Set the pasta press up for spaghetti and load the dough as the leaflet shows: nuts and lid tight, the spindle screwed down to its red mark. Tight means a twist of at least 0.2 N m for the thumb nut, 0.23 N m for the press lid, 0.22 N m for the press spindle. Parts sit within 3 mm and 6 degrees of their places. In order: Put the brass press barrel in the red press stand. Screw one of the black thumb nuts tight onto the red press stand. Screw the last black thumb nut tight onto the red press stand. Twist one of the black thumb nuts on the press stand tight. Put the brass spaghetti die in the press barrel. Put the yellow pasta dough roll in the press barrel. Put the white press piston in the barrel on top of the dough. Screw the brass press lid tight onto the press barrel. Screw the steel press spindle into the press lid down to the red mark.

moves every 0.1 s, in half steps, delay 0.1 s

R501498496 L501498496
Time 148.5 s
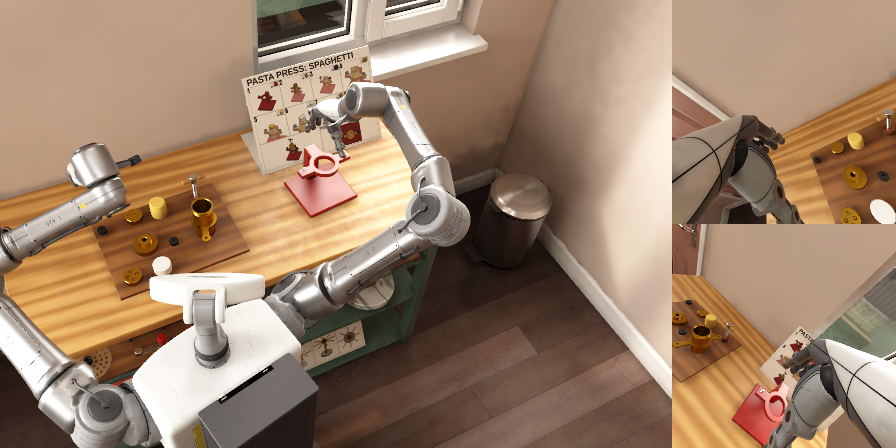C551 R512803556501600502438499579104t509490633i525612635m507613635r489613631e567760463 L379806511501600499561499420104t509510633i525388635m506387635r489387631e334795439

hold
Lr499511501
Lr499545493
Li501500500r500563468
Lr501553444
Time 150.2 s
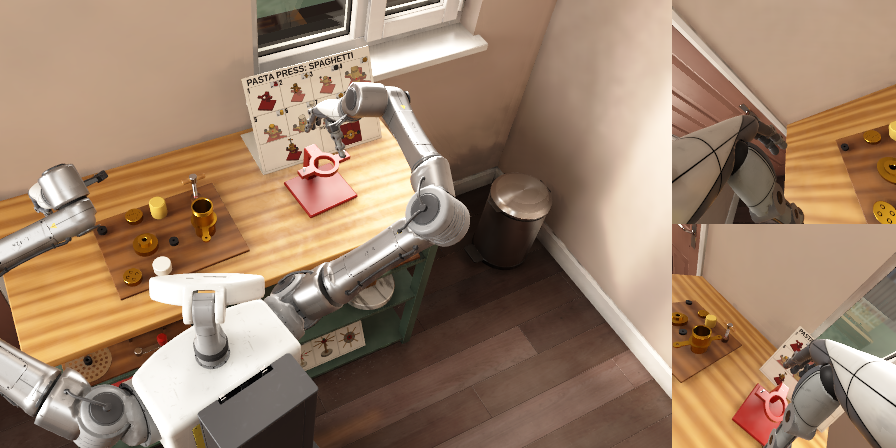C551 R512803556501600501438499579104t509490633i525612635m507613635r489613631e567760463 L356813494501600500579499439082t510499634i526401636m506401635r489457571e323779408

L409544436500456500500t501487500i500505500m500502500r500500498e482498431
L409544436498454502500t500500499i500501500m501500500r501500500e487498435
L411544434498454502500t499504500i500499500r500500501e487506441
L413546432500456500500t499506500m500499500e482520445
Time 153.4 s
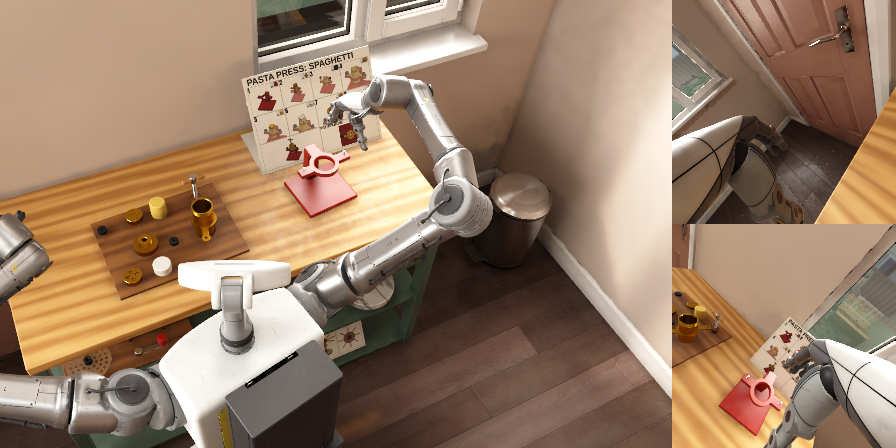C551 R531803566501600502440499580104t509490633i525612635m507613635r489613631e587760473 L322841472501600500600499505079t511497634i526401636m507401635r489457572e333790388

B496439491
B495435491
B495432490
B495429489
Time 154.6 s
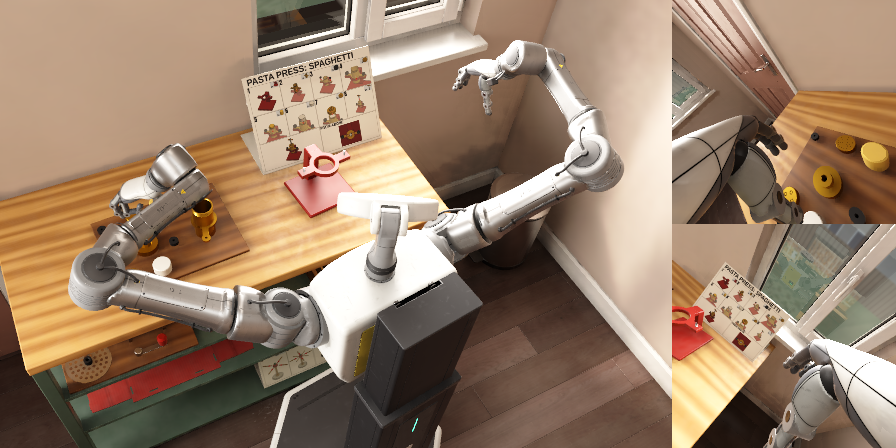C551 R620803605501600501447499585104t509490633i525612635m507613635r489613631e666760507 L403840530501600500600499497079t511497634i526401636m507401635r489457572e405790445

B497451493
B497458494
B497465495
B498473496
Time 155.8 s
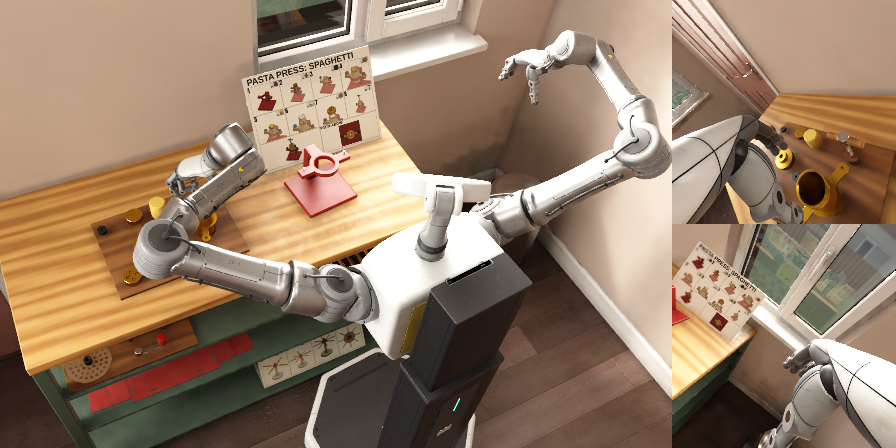C551 R647803615501600501449499586104t509490633i525612635m507613635r489613631e688760515 L428841546501600500600499494079t511497634i526401636m507401635r489457572e426790460

L507542507
L505556507
L505560507
L504562503
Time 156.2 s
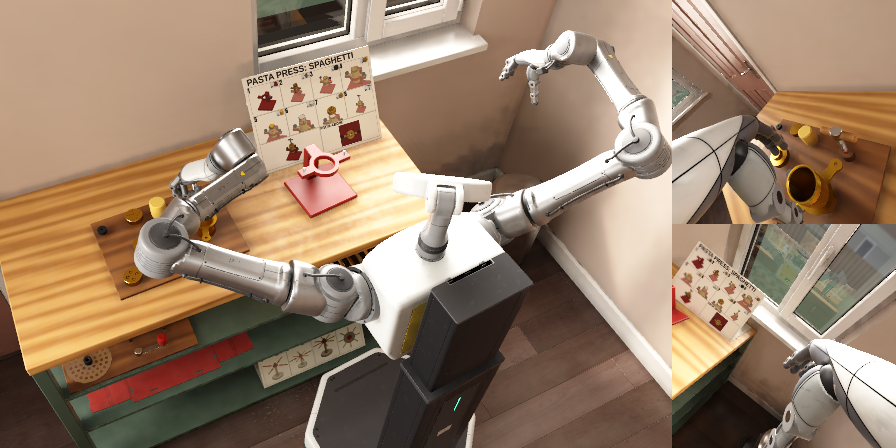C551 R647803615501600501449499586104t509490633i525612635m507613635r489613631e688760515 L429848548501600500600499494079t511497634i526401636m507401635r489457572e425793462

L502560498
L501548496
L500536498
L500520498
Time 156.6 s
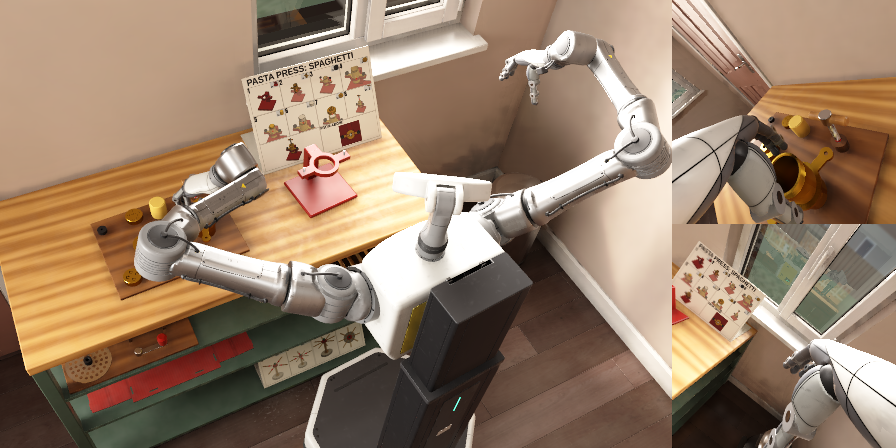C551 R647803615501600501449499586104t509490633i525612635m507613635r489613631e688760515 L430860548501600500600499494079t511497634i526401636m507401635r489457572e424799465

L500506498
hold
hold
Lt501497500i500502500m500504500
Lt501493500i500506500m500507500
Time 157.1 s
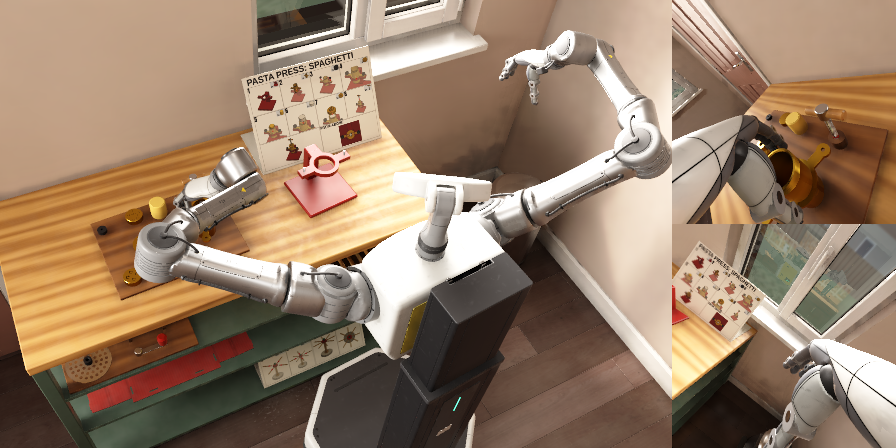C551 R647803615501600501449499586104t509490633i525612635m507613635r489613631e688760515 L430863548501600500600499494079t511497634i526401636m507401635r489457572e424800465

Lt502491500i500509500m500510500
Lt502490500i500511500m500510500
Lt502489500i500511500m500511500
Lt502490500i500511500m500511500
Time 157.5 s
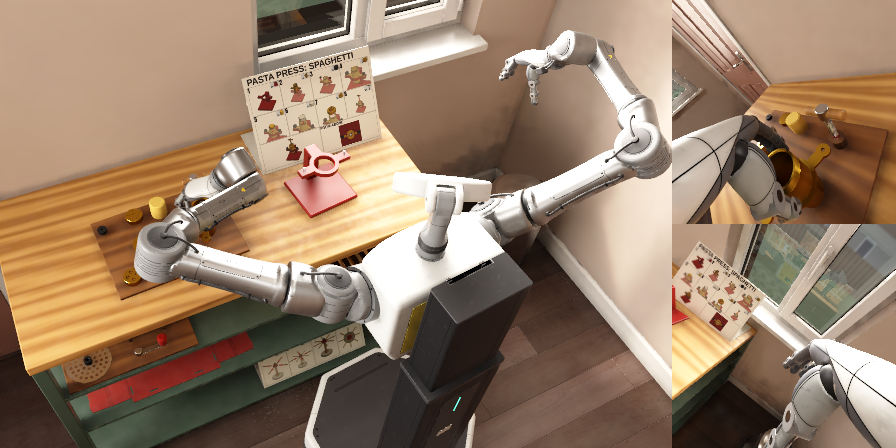C551 R647803615501600501449499586104t509490633i525612635m507613635r489613631e688760515 L430863548501600500600499494061t512488634i526411636m507411635r489457572e424800465

Lt500502500i500510500m500507500
Lt500490499i499504499m500505498r500500499
Lt502475496i499509498m500510497r500500497
Lt503463491i498513497m500514495
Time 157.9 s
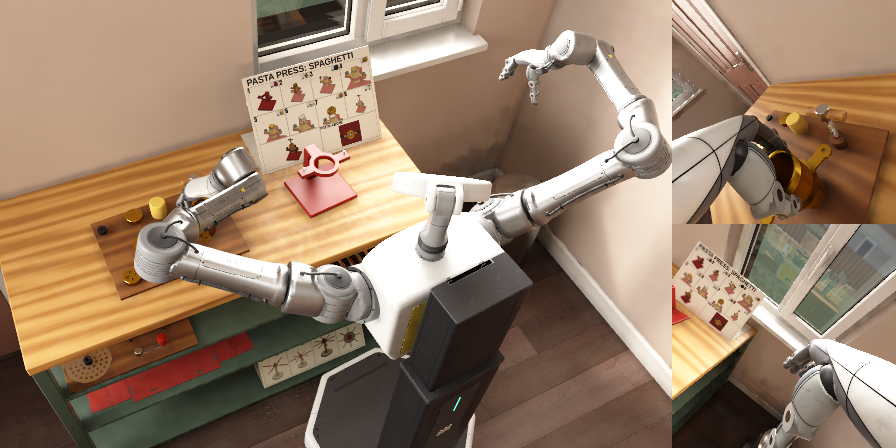C551 R647803615501600501449499586104t509490633i525612635m507613635r489613631e688760515 L430863548501600500600499494052t512487634i526419636m507417636r489457571e424800465

Lt503465491r500500497
Lt503463491i498517497m499519495r500500497
L498494498t503464491r500500497
L498490498t503464490i498517496r500500497e502490500
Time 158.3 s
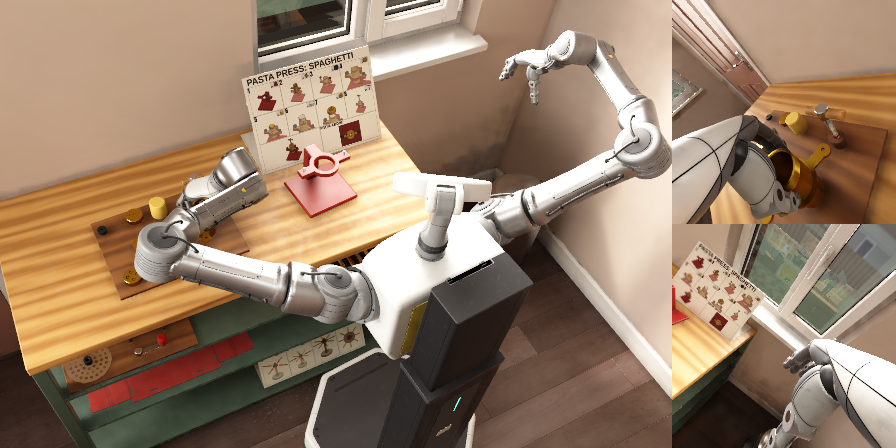C551 R647803615501600501450499586104t509490633i525612635m507613635r489613631e688760515 L430863548501600500600499494050t513484634i526419636m507417635r489457567e424800465

L504478501t503464490r500499497e504484503
L514458504t503464490r500499497
L536438514500508500500t503464491m500519494r500499497
L565422526500522500500t503464491
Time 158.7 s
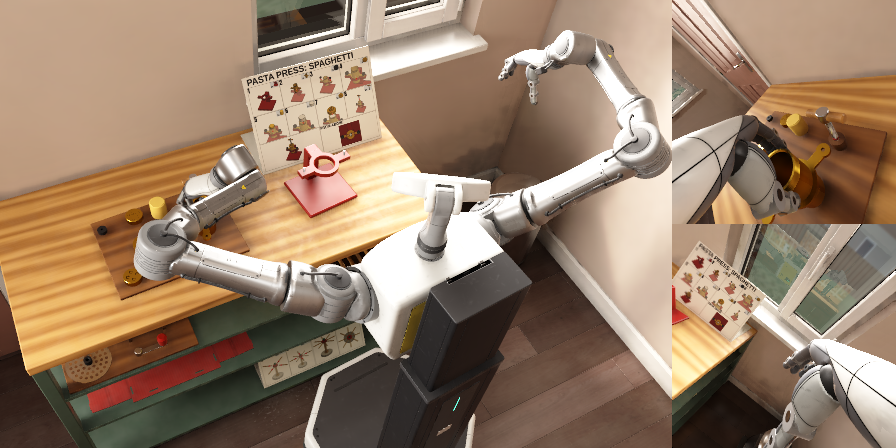C551 R647803615501600501449499586104t509490633i525612635m507613635r489613631e688760515 L431860549501600500600499494050t513483634i526419636m506417636r489456563e424798465

L585420537500534500500t503464491r500499498
L592424544500540500500t503464490e518464543
L594432547500544500500t503464490r500498499e521464546
L596434547500546498500t503464490e521468546
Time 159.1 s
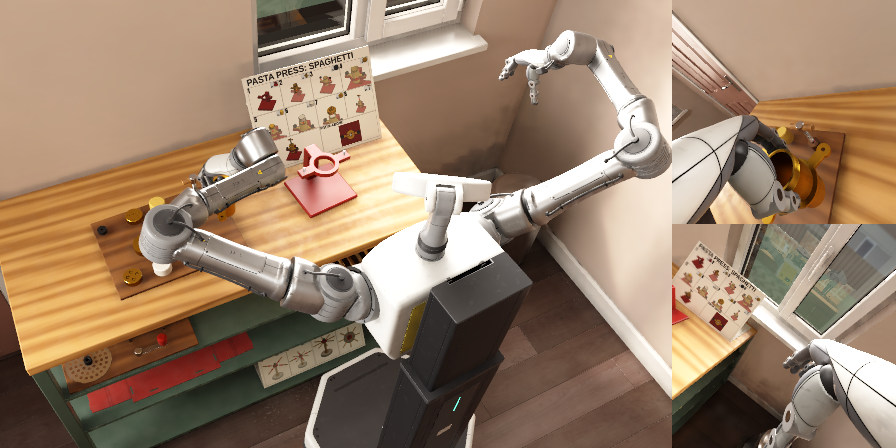C551 R647803615501600501450499586104t509490633i525612635m507613635r489613631e688760515 L449843558501600499595499468050t513483634i526419635m507417636r489454561e428789475

L598438547500548498500t503464490e523472548
L596442547502550498500t503464490e523474546
L598444545502550500500t503464490e525478548
L600446545500550498500t503464490e529478551
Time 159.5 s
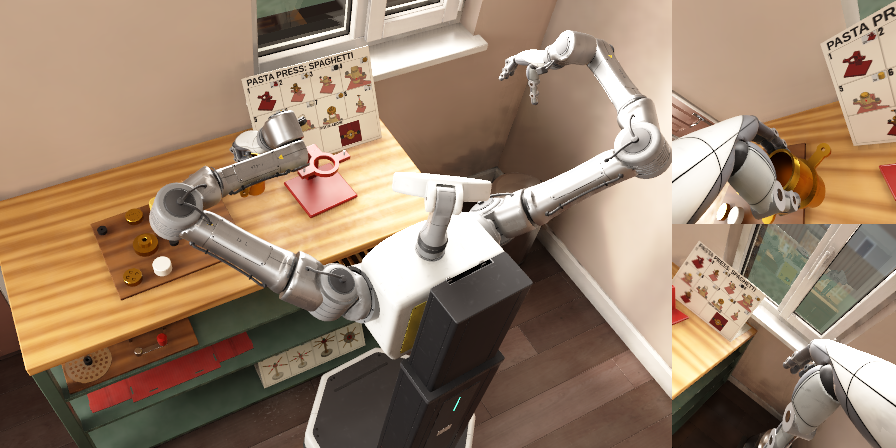C551 R647803615501600501449499586104t509490633i525612635m507613635r489613631e688760515 L470832569500600499578499437050t513483634i526419635m507417636r489453560e434783485

L602448548500548498500t503464490e532480555
L604452548502546498500t503464490e535482560
L606458548502546498500t503464490e539486563
L604466550502544498500t503464490e543490565
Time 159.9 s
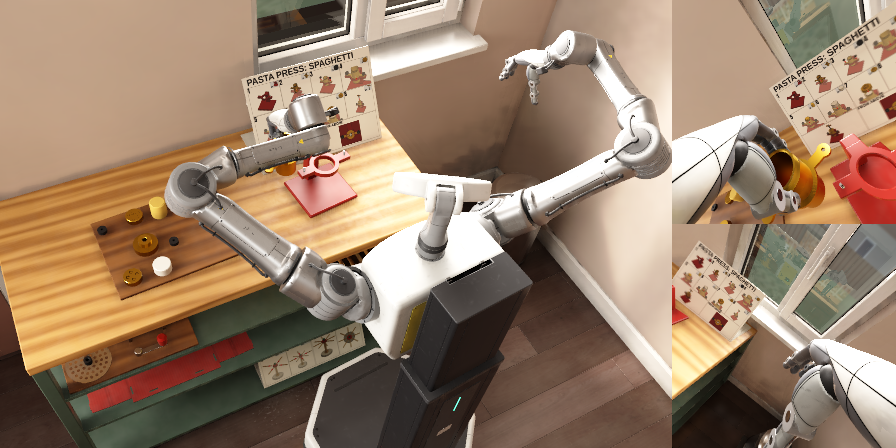C551 R647803615501600501450499586104t509490633i525612635m507613635r489613631e688760515 L489824578500600498555499417049t513483634i526419635m507417636r489453560e439780494

L596480547502536498500t503464490e541498565
L581504539502526498500t503464490e535508560
L555520524502516498500t503464490e524516544
L525528510t503464490e509520524
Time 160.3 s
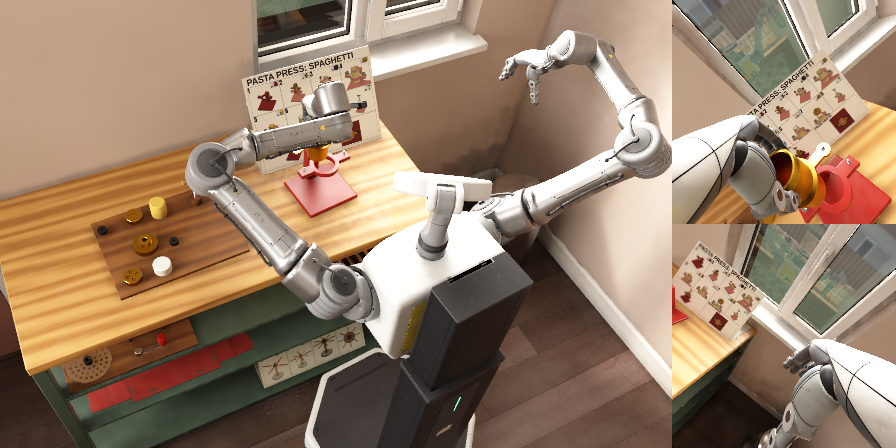C551 R648803615501600501450499586104t509490633i525612635m507613635r489613631e688759515 L510821588500600498531499405049t513483634i526419635m507417636r489453560e448779508

L504522499t503464490e499516510
L497510495t503464490e497510504
Lt503464490e500502502
Lt503464490
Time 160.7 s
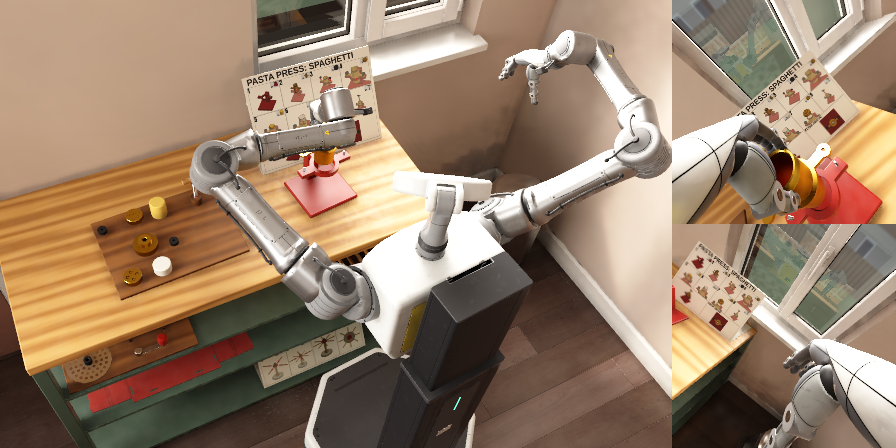C551 R647803615501600501449499586104t509490633i525612635m507613635r489613631e688759515 L513827590500600499528499404049t513483634i526419635m507417636r489453560e449782511

Lt503464490
L500494498t503464490
Lt503464490
L503502496t503464490
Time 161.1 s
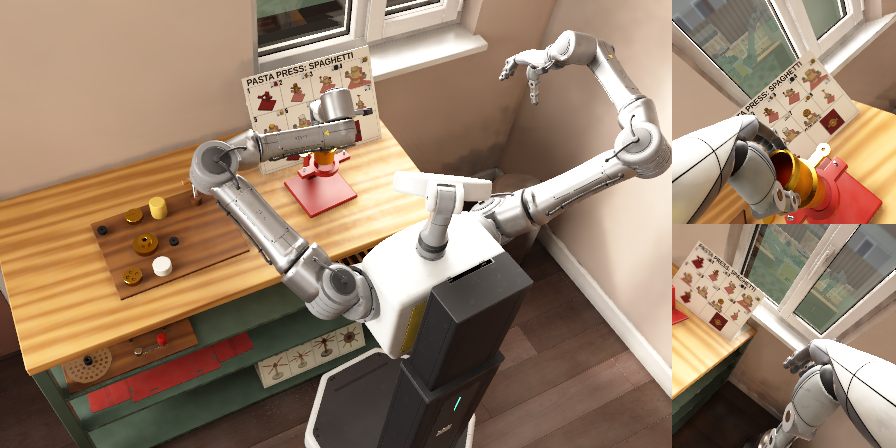C551 R647803615501600501449499586104t509490633i525612635m507613635r489613631e688759515 L513827590500600499528499404049t513483634i526419635m507417636r489453560e449782511

L507516495500498500500t503464490
L509528497500496500500t503464490
L504534499t503464490
L501534496t503464490
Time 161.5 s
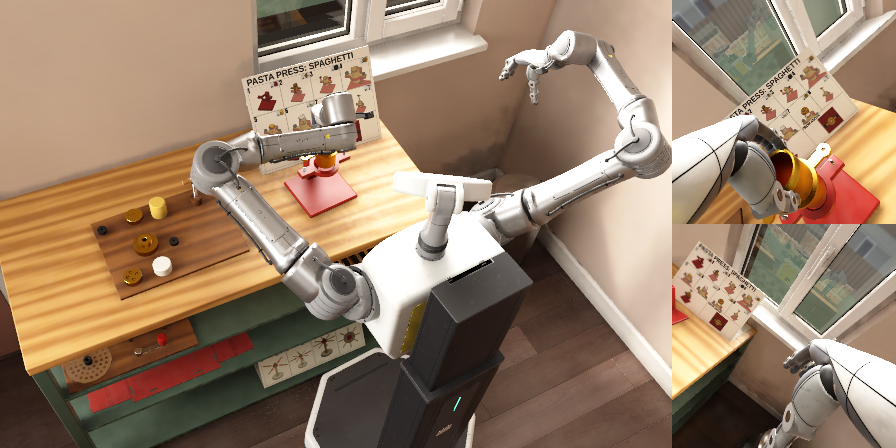C551 R647803615501600501449499586104t509490633i525612635m507613635r489613631e688759515 L515832590500600499530499405049t513483634i526419635m507417636r489453560e449785513

L499532494t503464490
L499526496t503464490
L501520496t503464490
L501518496t503464490e499510504
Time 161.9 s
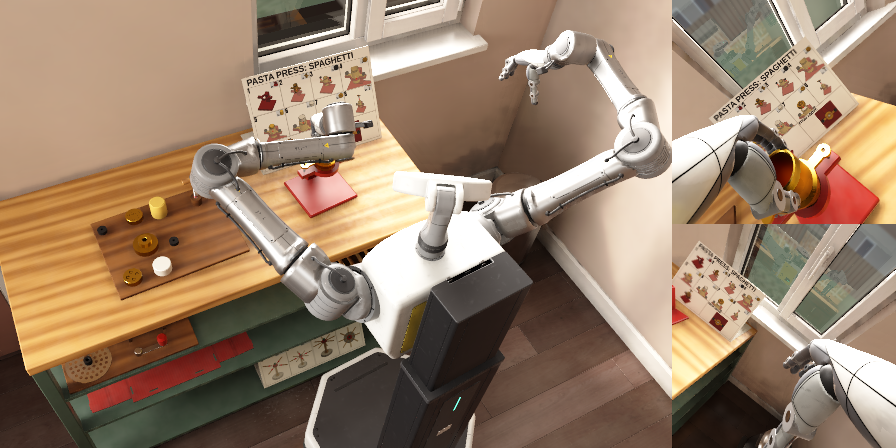C551 R647803615501600501449499586104t509490633i525612635m507613635r489613631e688759515 L514840590500600499530499405049t513483634i526419635m507417636r489453560e448790515

L501516496t503464490m499520493e499510504
L501510496t503464490e499508504
L500504498t503464490e501504504
Lt503464491e502500502
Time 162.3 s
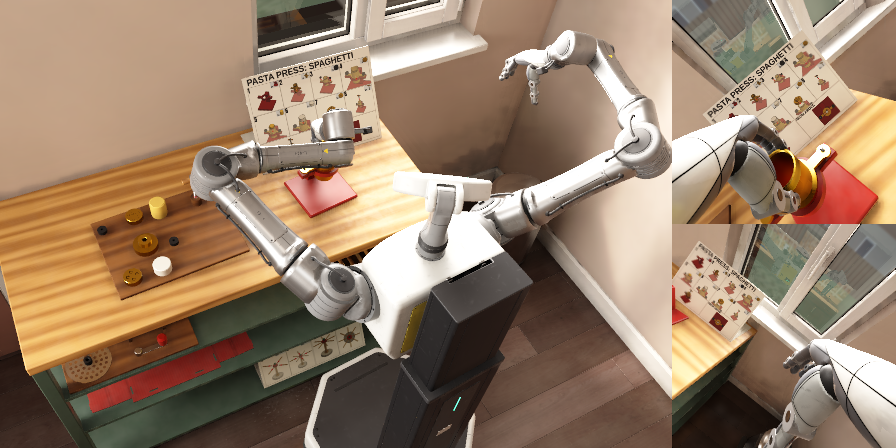C551 R647803615501600501449499586104t509490633i525612635m507613635r489613631e688759515 L515844590500600499530499405049t513483634i526419635m506417636r489453560e448791515

Lt502464491
Lt502464491
Lt502464491m500519494
Lt502464491
L499500496t501481497i499508499m500510497
Lt500499500i500501500m499500500
Lt500501500i500499500
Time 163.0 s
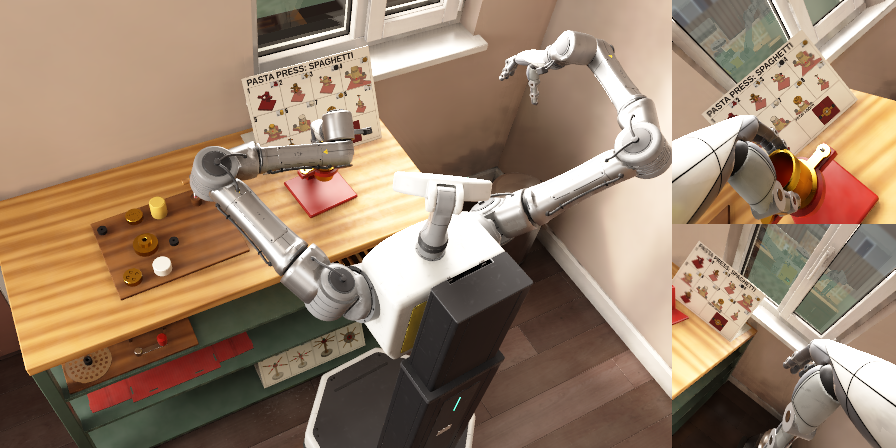C551 R647803615501600501450499586104t509490633i525612635m507613635r489613631e688759515 L515844590500600499530499405051t513484634i526418636m506416636r489453560e447792515

Lm500499500
Lt500501500i500499500
L499498496m500499500
L499496496t499504500i500495500m500496500
L499492496t499505499i500491499m500492499r500502505
L500478498t499507500i500489500m501490500
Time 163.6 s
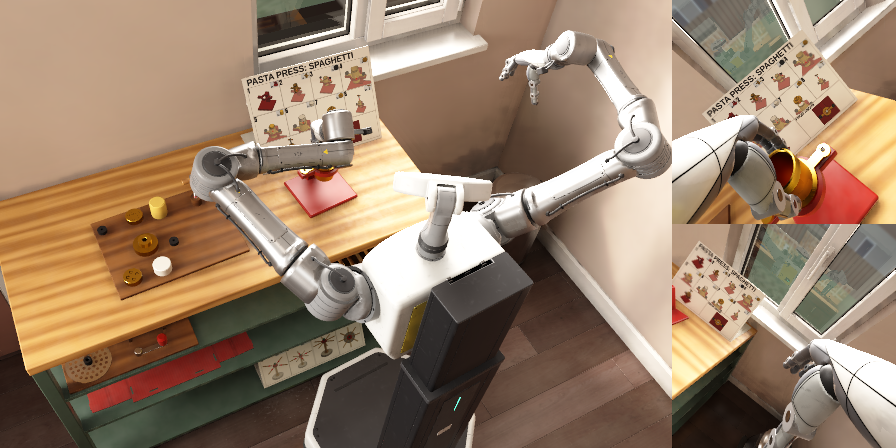C551 R647803615501600501449499586104t509490633i525612635m507613635r489613631e688759515 L515844590500600499530499405059t512488634i526414636m506412636r489453560e447791515

L500454498t499505500m501492500r500501506
L491448493m501497500r500501506
L474460484r500501505
L444484471
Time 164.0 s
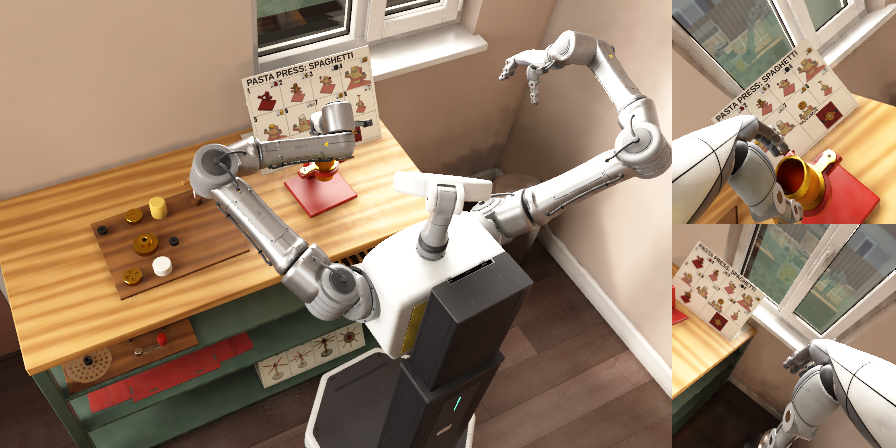C551 R648803615501600501449499586104t509490633i525612635m507613635r489613631e688759515 L513836589500600499530499405074t511494634i526404636m507403636r489456569e448787513

L414506455r500501502e445510425
L395520446e435518405
L388528441
L386532440498502500500
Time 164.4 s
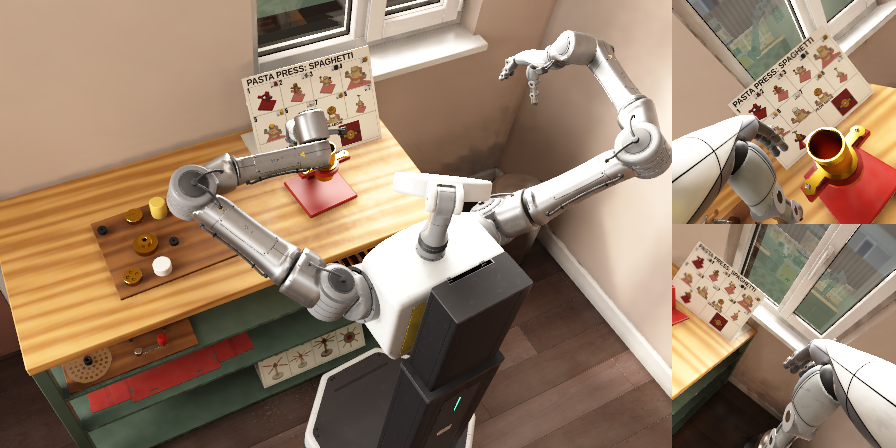C551 R647803615501600501449499586104t509490633i525612635m507613635r489613631e688760515 L492838579500600500530500405074t511494634i526404636m507404635r489457571e433791492

L387536443
L387538443500502500500
L387538443e471524382
L390538441e483516386
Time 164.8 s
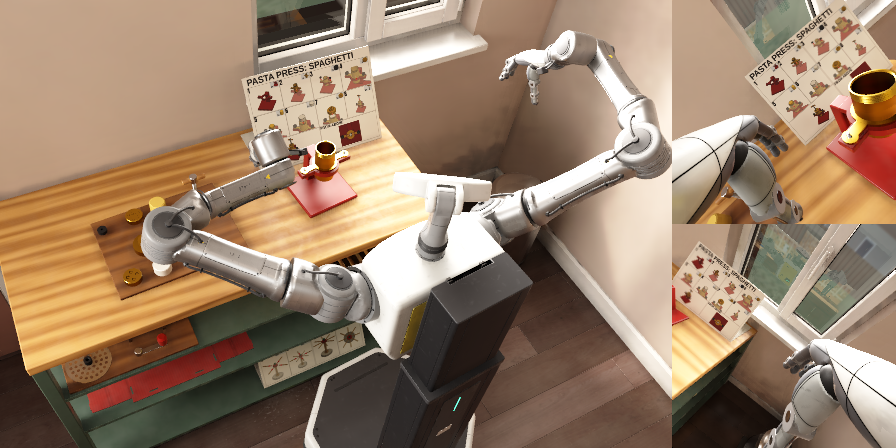C551 R647803615501600501449499586104t509490633i525612635m507613635r489613631e689760515 L471846568501600499528499404074t511494634i526404636m507404635r489457571e426796473

L390540441500502500500e492514392
L387542443e498514394
L387542443e504512406
L388544441e511504417
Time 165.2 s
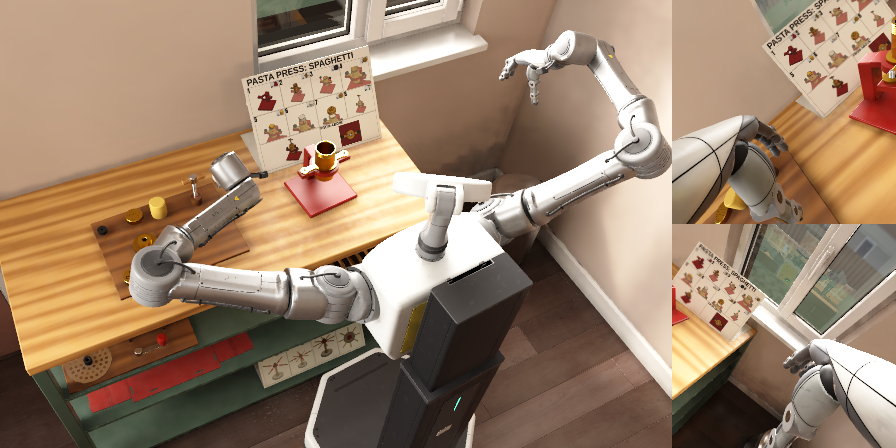C551 R647803615501600501449499586104t509490633i525612635m507613635r489613631e689760515 L447855556501600499527499404074t511494634i526404636m507404635r489457571e423799449

L387544443500502502500e513500427
L389542443e513504439
L391542445500500500500
L404538451
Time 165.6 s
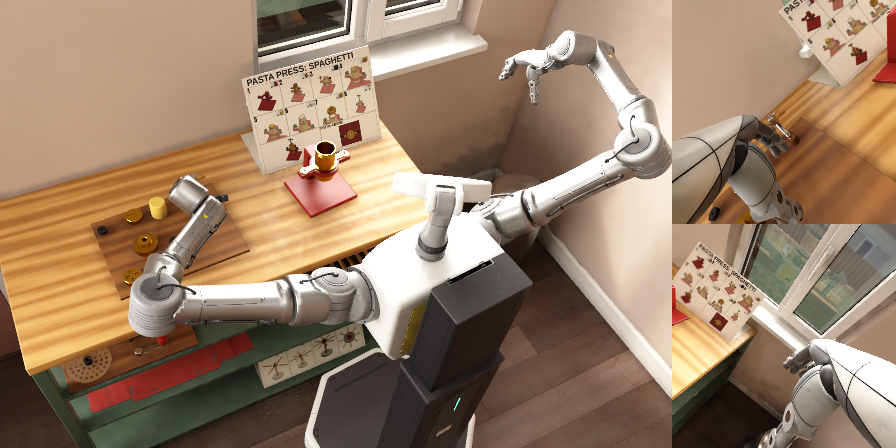C551 R647803615501600501449499586104t509490633i525612635m507613635r489613631e688760515 L423864545500600499526499403074t511494634i526404636m507404635r489457571e426800433

L429528463
L455516477
L481506489
L497500495
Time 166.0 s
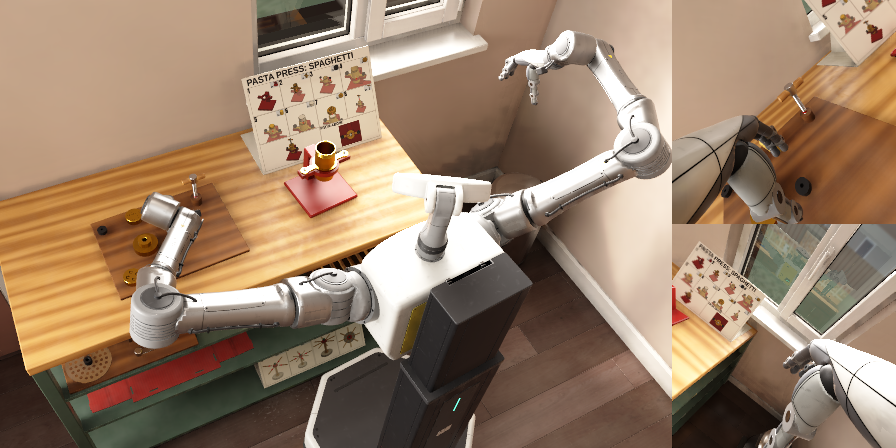C551 R647803615501600501449499586104t509490633i525612635m507613635r489613631e688760515 L409870538501600499526499404074t511494634i526404636m507404635r489457571e428801427

hold
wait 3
L502498500
hold
hold
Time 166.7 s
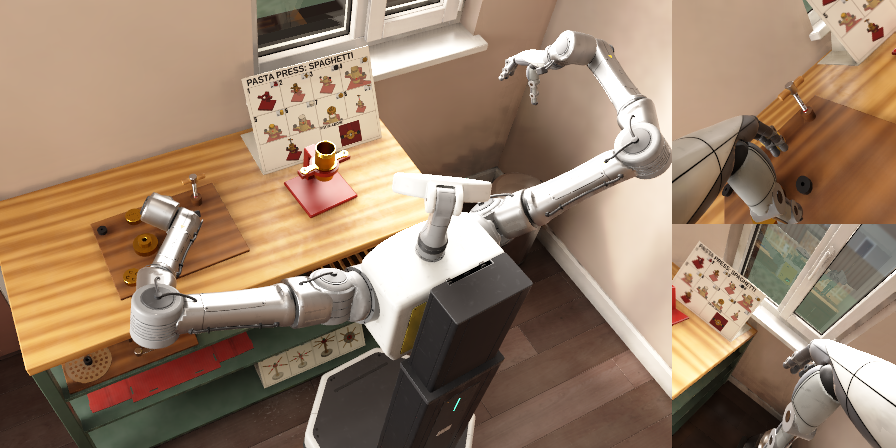C551 R647803615501600501449499586104t509490633i525612635m507613635r489613631e688760515 L409870538501600499526499404074t511494634i526404636m507404635r489457571e428801427

hold
L507524495t500497500i500502500m500504500
L509550493t501494500i500506500m500507500
L507558493t501491500i500509500m500510500
L503546496t502490500i500510500m500510500
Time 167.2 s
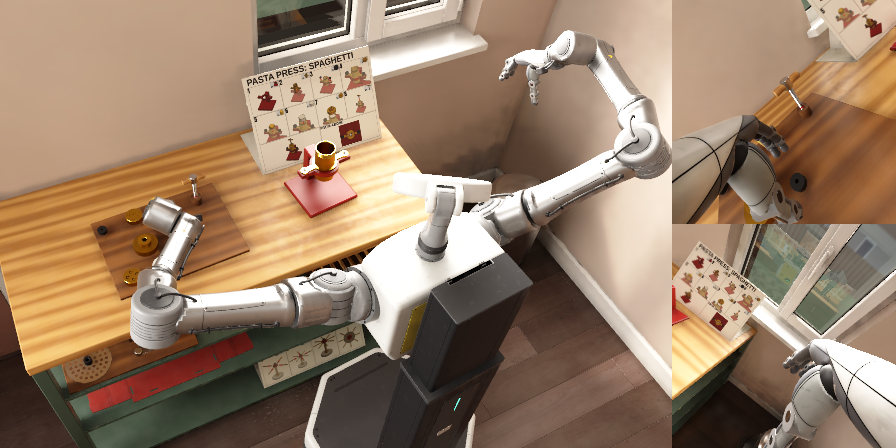C551 R647803615501600501450499586104t509490633i525612635m507613635r489613631e688760515 L410875537500600499526499404068t512492634i526407636m507407635r489457571e427802427

L502526498t502490500i500505500m500505500
L502508498t500497500i500505500m500505500
Lt500497500i500504500
Lt500498500
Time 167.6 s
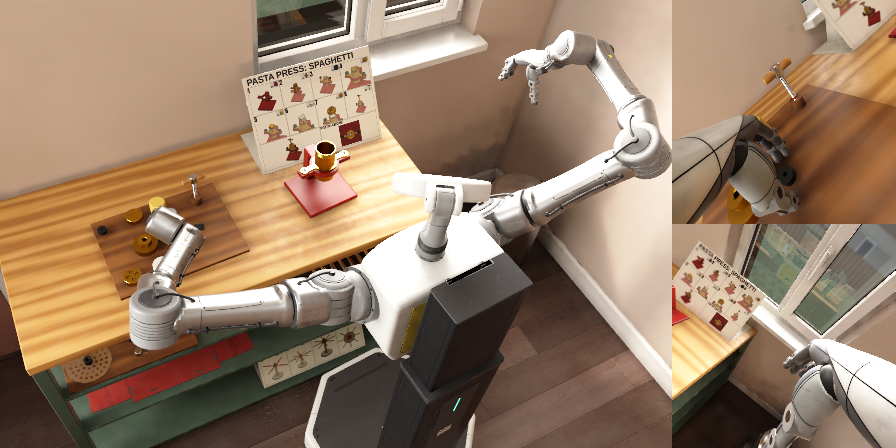C551 R647803615501600501449499586104t509490633i525612635m507613635r489613631e688760515 L411882537501600499526499404048t513481634i526416636m507417635r489457571e426805428

Lt501486498i499507499m499507498r500499497
Lt500499500i500501500m500501500r500499500
Lt500501500i500502500m500501500r500500501
Lt500502501i500503500m500502501
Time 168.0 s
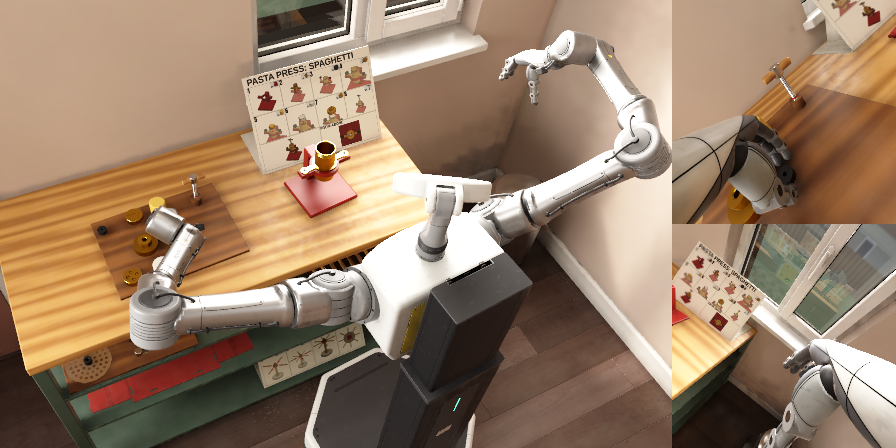C551 R647803615501600501449499586104t509490633i525612635m507613635r489613631e688760515 L411882537501600499526499404035t515473633i525422635m507423634r489456570e426805428

Lt501495500i500508500m500507500
Lt501491500i500510500m500510500
Lt502490500i500511500m500511500
Lt502490500i500505500m500505500
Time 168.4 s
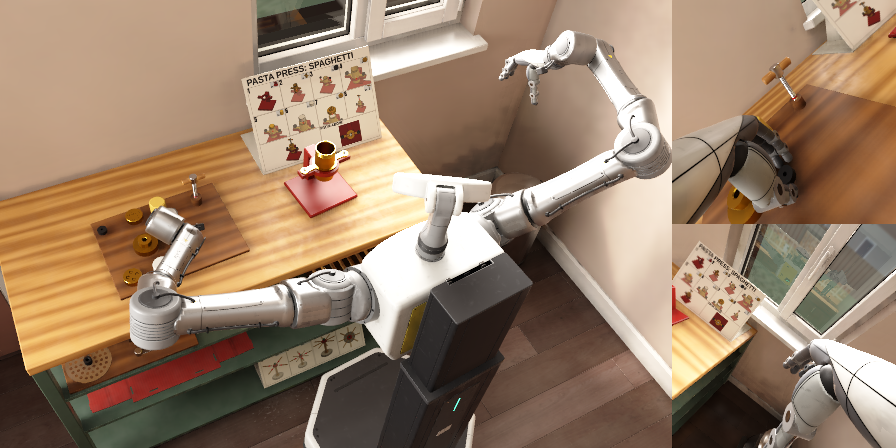C551 R647803615501600501449499586104t509490633i525612635m507613635r489613631e688760515 L411882537501600499526499404028t515472634i526429636m507428635r489457572e426805428

Lt500501500i500505500m500500499
Lt500497498i500502499m500503498r500500499
Lt500493497i499504498m500506498r500500497
Lt501491498m500505499
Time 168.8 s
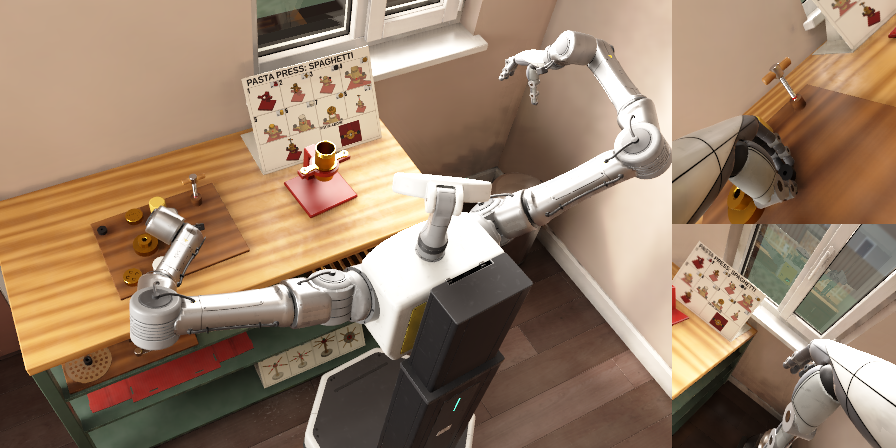C551 R647803615501600501449499586104t509490633i525612635m507613635r489613631e688760515 L411882537500600499526499404020t515469634i526435635m507432635r489457571e426805428

Lt501491498r500500497
L500496498t500492498r500500497
L502490498t500492498r500500497
L510474501t500492498r500500497
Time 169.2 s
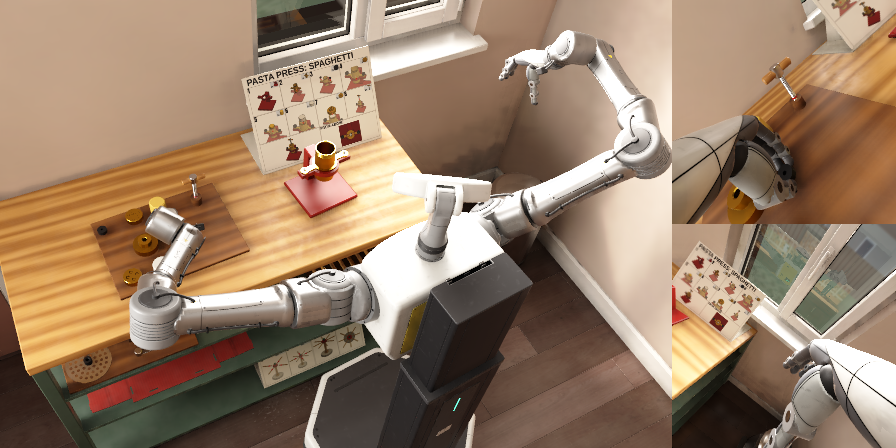C551 R647803615501600501449499586104t509490633i525612635m507613635r489613631e688760515 L411882537501600499526499404019t516468634i525435635m507432635r489457567e426805428

L521458509
L545446521500492500500t500492498m500505498r500499497
L568440532500482500500
L583438539500472500500t500492498i499504499r500499497e491492543
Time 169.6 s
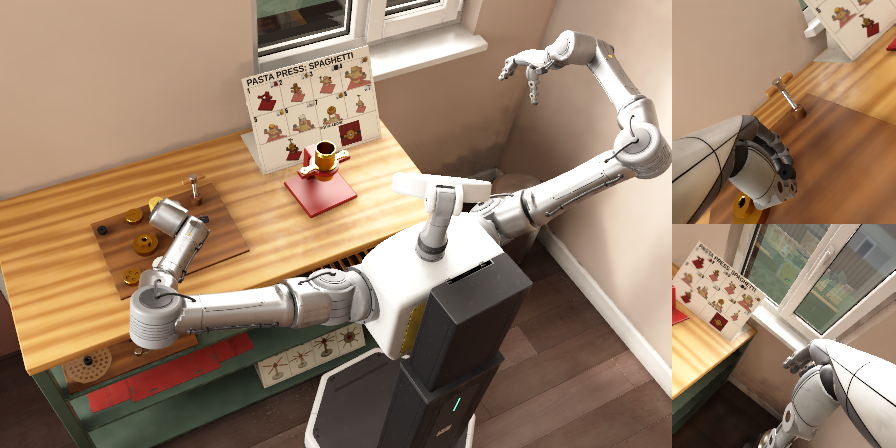C551 R647803615501600501449499586104t509490633i525612635m507613635r489613631e688760515 L415874539501600499529499404019t516468634i526434635m507432635r489456564e427803428

L589442542500466500500t500490498m499506498r500499498
L590446544500462500500t500489497i499505499r500499498
L592450544498460500500t501488497r500498499
L592450544498458500500t500489497
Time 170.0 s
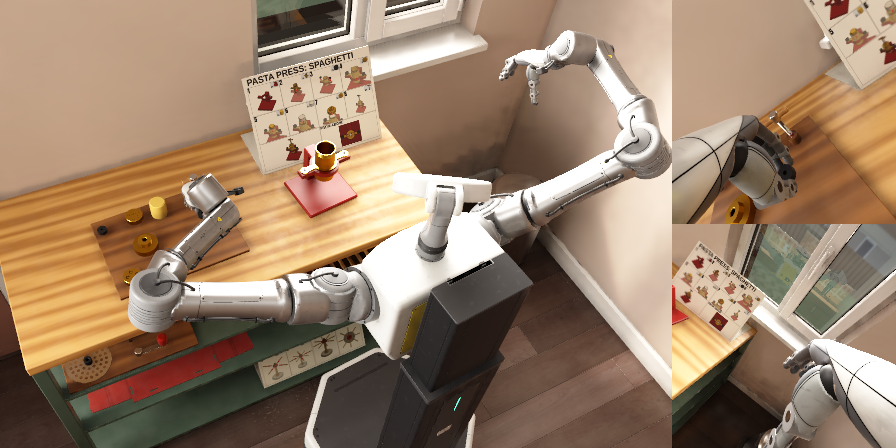C551 R647803615501600501450499586104t509490633i525612635m507613635r489613631e688760515 L433862548501600500551499414018t516468634i525434635m506433635r489455561e424802439

L594452545500458500500t500489497e499482627
L596454545500456500500t500489497i499506498e511476641
L598454545498456502500t500489497e524472651
L598456545498456500500t500489497e538468651
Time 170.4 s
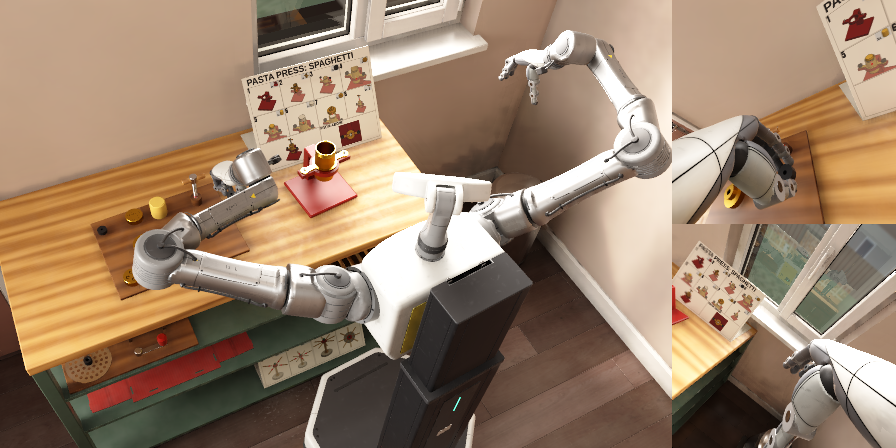C551 R647803615501600501450499586104t509490633i525612635m507613635r489613631e688760515 L453852557501600501575500434018t516468634i525434635m506433635r489453560e424799464

L598456545498458500500t500489497e557446644
L598458545496460499500t500489497e578416629
L601460544498460500500t500489497e600396614
L601462544498462500500t500489497e615392596
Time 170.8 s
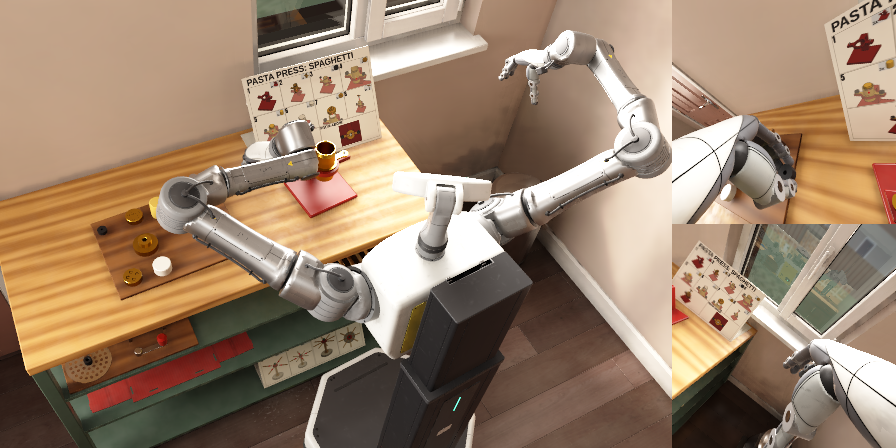C551 R647803615501600501449499586104t509490633i525612635m507613635r489613631e688759515 L473843567501600500592499461018t516468634i525435635m506433635r489453560e435788493

L596466545498468500500t500489497e623398581
L587478541500478500500t500489497e616416562
L572490533502488500500t499489497e598438545
L544506519t499489497e560472529
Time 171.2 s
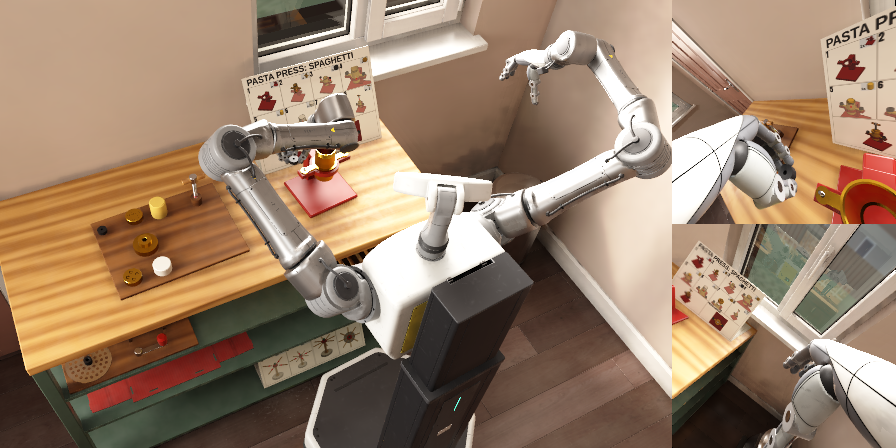C551 R648803615501600501450499586104t509490633i525612635m507613635r489613631e688760515 L494837577501600499599499483018t516468634i525435635m506433635r489453560e460766511

R497496495 L517516507t499489497
L502514500500500498500t499489497
L498506498t499493498i500503499m500504498
Lt499493498
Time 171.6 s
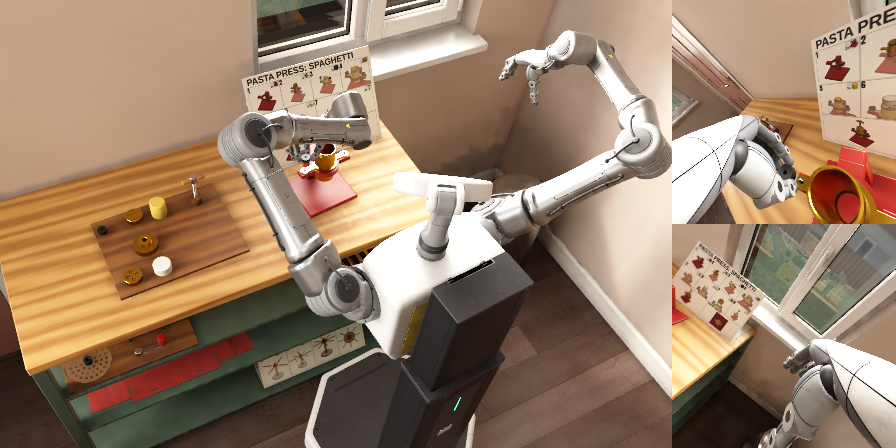C551 R647803615501600501450499586104t509490633i525612635m507613635r489613631e688760515 L500839580501600500599499486018t516468634i525435635m506433635r489453560e467763515

Lt499493498
Lt499492498
Lt499492498
Lt499492498
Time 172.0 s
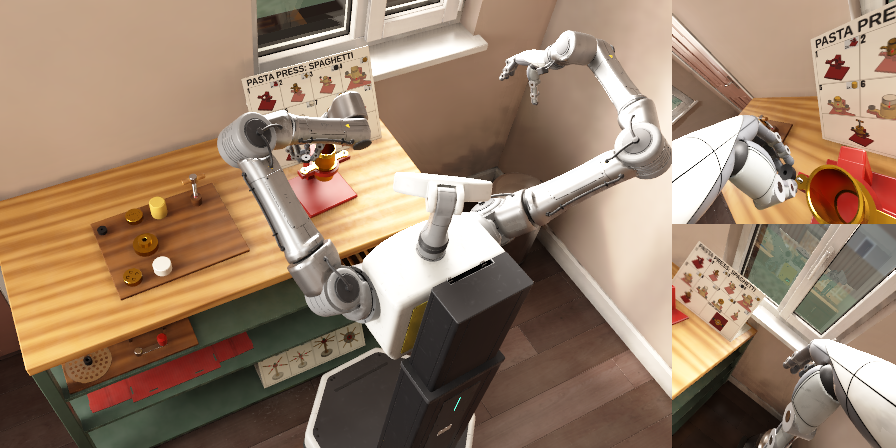C551 R647803615501600501450499586104t509490633i525612635m507613635r489613631e688760515 L500839580501600500599499485018t515468634i526435635m506433635r489453560e467763515

Lt498492498
L499500496t498492498
Lt498492498
L497498495t498492498
Lt498492498
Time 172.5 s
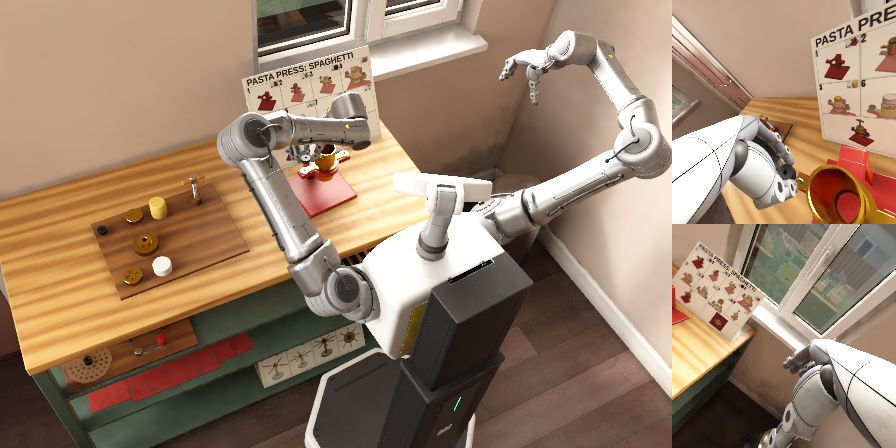C551 R647803615501600501449499586104t509490633i525612635m507613635r489613631e688760515 L500840580501600500599499485018t515468634i526435635m506433635r489453560e467764515

Lt498492498
Lt498492498
L498506498t498492498
L498518500t498492498
L496524499t498492498
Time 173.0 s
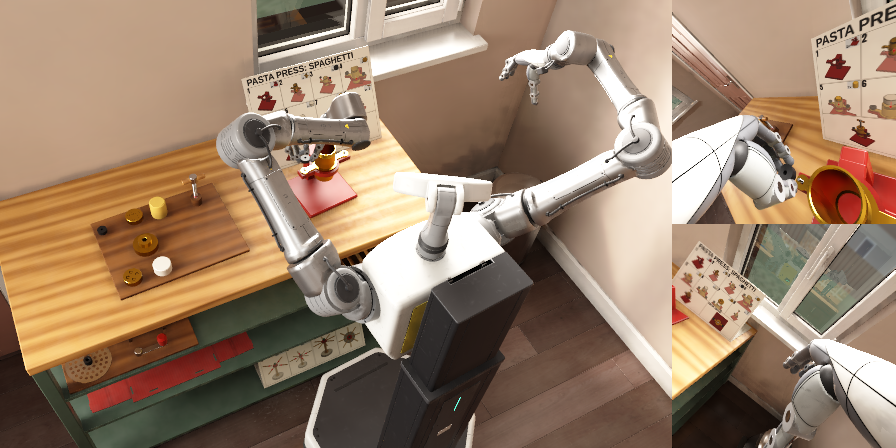C551 R647803615501600501449499586104t509490633i525612635m507613635r489613631e688760515 L499840580501600500599499485018t515468634i526435635m506433635r489453560e467764515

L496522499t498492498
L498514498t498492498
L501506496t498492498
L501502496t498492498
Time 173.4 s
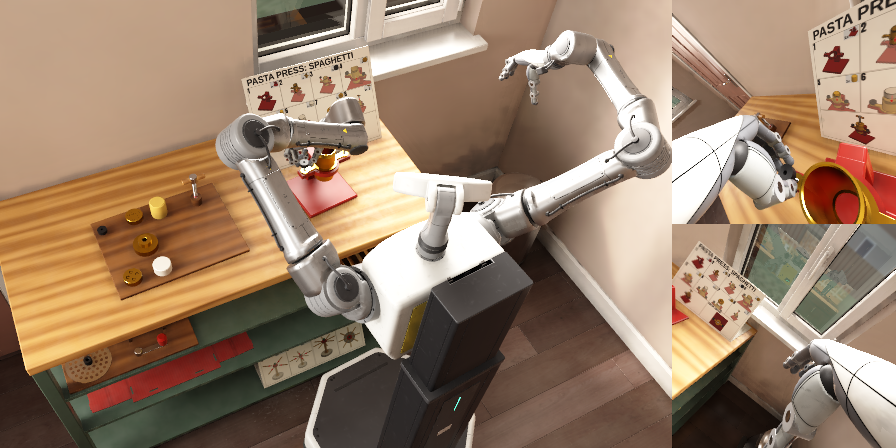C551 R647803615501600501449499586104t509490633i525612635m507613635r489613631e688760515 L499845580501600500599499485018t515468634i526435635m506433635r489453560e466766516

Lt498492498
Lt498492498
Lt498492498
Lt498492498
Lt498492498m501503499
L500500498t498492498
